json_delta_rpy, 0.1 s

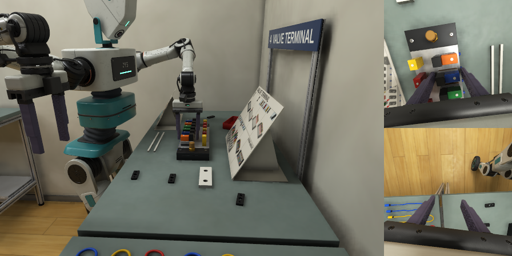R 250 -566 230, 0 0 -100, 0 100 0, 72. L 438 -7 58, 0 0 -100, -98 -19 0, 72. Base. Camera 731 -1028 454, -25 92 -32, 97 26 -1

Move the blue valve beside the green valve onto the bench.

{"left": {"grip": 0.35}}
